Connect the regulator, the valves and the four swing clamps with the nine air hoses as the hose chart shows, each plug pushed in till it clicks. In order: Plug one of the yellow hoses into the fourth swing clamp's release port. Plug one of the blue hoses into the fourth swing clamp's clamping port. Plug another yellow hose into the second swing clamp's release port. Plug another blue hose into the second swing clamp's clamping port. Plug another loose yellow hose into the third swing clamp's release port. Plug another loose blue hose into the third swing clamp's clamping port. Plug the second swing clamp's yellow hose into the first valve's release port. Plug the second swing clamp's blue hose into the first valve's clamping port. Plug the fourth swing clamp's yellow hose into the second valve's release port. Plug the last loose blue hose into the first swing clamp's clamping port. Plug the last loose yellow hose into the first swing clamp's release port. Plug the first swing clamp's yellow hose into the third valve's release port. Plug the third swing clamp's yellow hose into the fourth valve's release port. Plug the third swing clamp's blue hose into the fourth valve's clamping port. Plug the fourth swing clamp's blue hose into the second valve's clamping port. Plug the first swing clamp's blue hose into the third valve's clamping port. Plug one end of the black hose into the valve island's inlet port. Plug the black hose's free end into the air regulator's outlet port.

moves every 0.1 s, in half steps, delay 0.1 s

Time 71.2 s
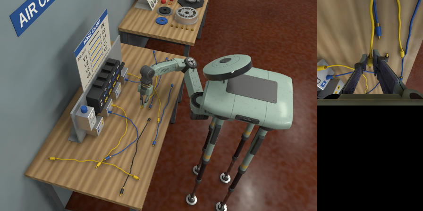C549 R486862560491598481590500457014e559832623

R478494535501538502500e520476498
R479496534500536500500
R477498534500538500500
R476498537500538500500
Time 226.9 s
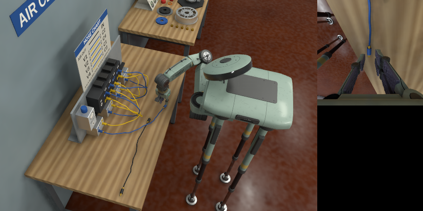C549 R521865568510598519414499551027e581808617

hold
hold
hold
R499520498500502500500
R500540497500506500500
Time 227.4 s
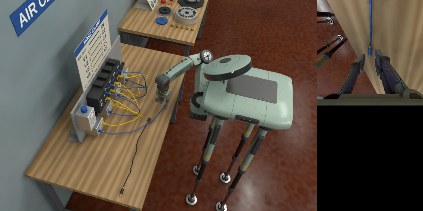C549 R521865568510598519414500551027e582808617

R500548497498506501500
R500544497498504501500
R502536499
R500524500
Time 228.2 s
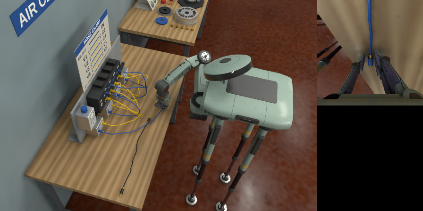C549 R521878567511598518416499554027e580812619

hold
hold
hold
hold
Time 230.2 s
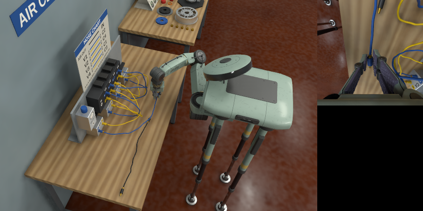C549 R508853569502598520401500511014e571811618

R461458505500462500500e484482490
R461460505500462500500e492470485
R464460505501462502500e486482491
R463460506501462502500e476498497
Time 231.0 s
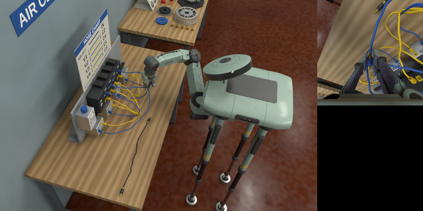C549 R491834572491598518412500453014e562807616

R459464504501464502500e475496493
R456466504500462500500e466504495
R456470507500462500500
R456472507501464502500
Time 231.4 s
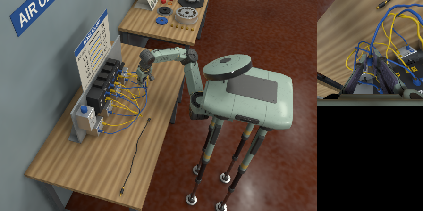C549 R482826573486598514428500430014e556805614

R453472507501464502500
R450476507500462500500
R450482507500462500500
R446488508501462502500
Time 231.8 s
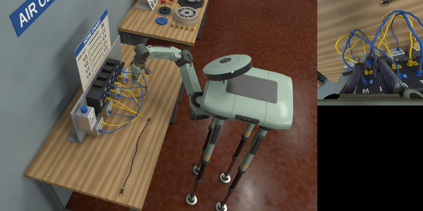C549 R471821575483598510451500413014e548807612

R444498506501464502500e465508488
R440512508501472502500e467510489
R444522509501480502500e469514492
R460520506
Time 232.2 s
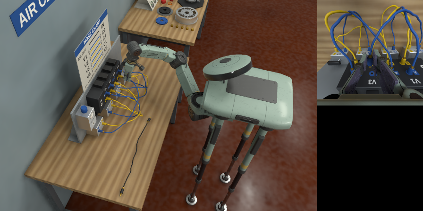C549 R459822577481598506472500404014e539809610

R474516504498496501500
R487508503
R494504502
hold
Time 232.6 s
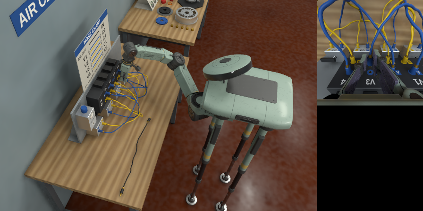C549 R454825578480598504476500403014e536811609

hold
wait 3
R493502501
R483502502
R479502503
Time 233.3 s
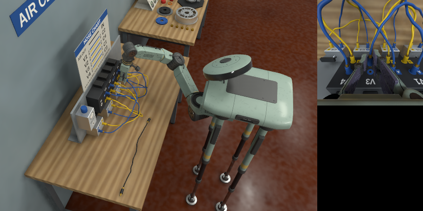C549 R453825578480598505476500403014e535811609

R481500503
R486498505501500502500
R487498503
R484500503
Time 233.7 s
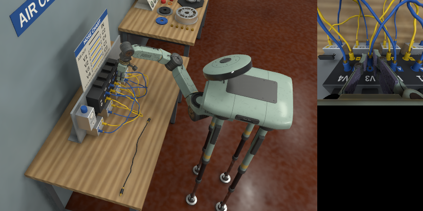C549 R449825579480598505476500403014e532811607

R484500503
R484500503
R481500506
R481500506
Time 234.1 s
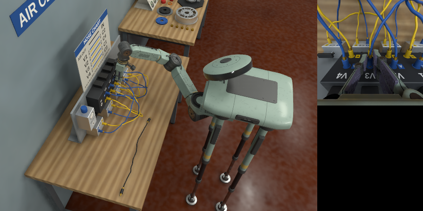C549 R446825580481598505476500403014e530811606

R481500506
R483502505
hold
hold
R496500501
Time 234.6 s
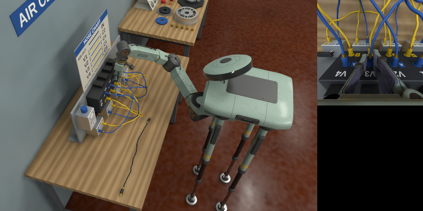C549 R445825580481598505476500403014e528811605

R501502502
R503500500
Re507494502
hold
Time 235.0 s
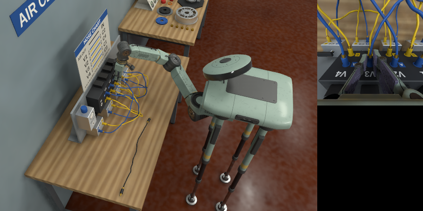C549 R445825580480598505476500403014e529811605

hold
R501500502500500500512
hold
hold
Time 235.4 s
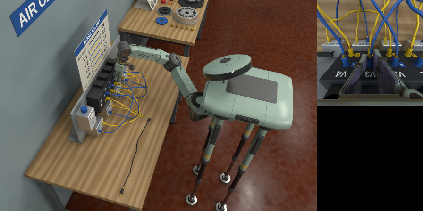C549 R445825580480598505476500403019e530811605

hold
hold
hold
R510478496
R523460487
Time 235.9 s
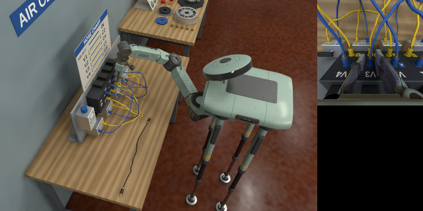C549 R445825580480598505476500403027e530811605

R546460467500504500500
R560476450500508500500e525480504
R562490446500520500500e528480505
R557500450499530498500e523482501
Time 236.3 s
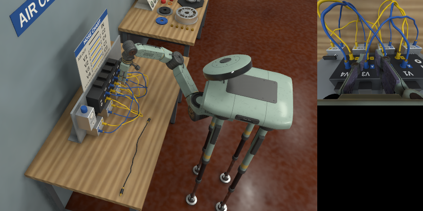C549 R455817572479598506471500404027e534807605

R551506452499536498500e518482500
R548510455499538498500e517480498
R548516458499538498500
R547518459499538498500
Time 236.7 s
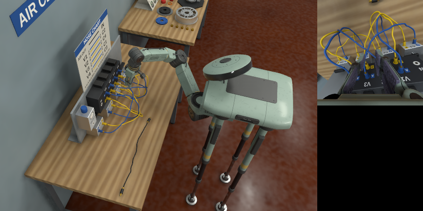C549 R466819562482598511447500415027e538802606

R545522458499538498500
R544526459499536498500
R544530462500536500500
R542534463500536500500e518476490
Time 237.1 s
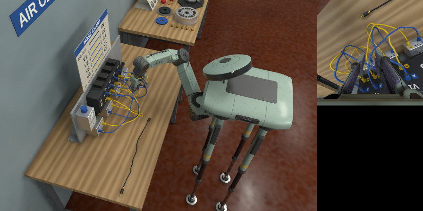C549 R475823554485598515428500431027e541799605

R541536464499536498500e509484492
R539540466499538498500e489506499
R535542467499538498500e486508499
R535546467499538498500e483510499
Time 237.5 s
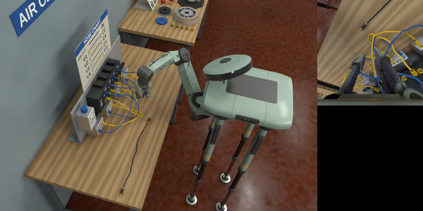C549 R484832545491598519410500456027e542796603

R533546471500536500500e479514500
R532550472500536500500
R527552476499536498500
R523554480497538500500e489508499
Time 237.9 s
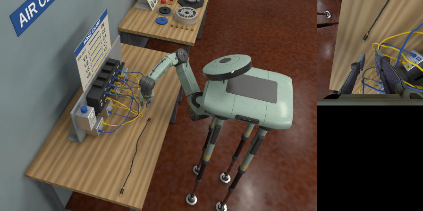C549 R491843538496598521402500482027e539798603

R517560485498538501500e476526506
R511564491500536500500e479522503
R508564493500530500500e489512499
R506560495500522500500e493508501
